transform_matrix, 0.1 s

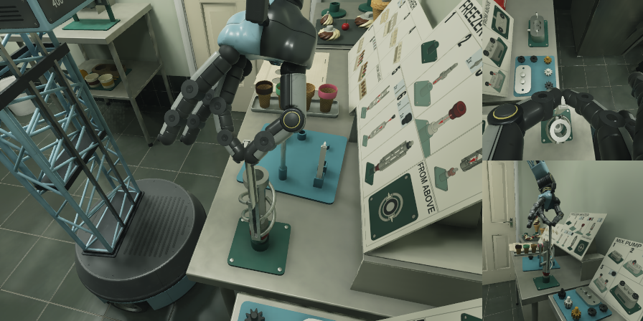R 605 -395 332, -19 -64 -74, -97 23 6, 0, tips 0 -11 174, 30 95 177, 0 6 177, -30 95 176. Camera 655 -671 588, -15 69 -71, 99 13 -8
matrix: -0.132 -0.972 -0.195 0.605 -0.733 0.228 -0.641 -0.395 0.668 0.058 -0.742 0.332; gripper: 0.000; thumb: 0.000 -0.011 0.174; index: 0.030 0.095 0.177; middle: 0.000 0.006 0.177; ring: -0.030 0.095 0.176

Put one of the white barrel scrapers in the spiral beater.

matrix: -0.132 -0.972 -0.194 0.605 -0.733 0.227 -0.641 -0.391 0.667 0.058 -0.743 0.331; thumb: 0.000 0.013 0.161; middle: 0.000 -0.034 0.150
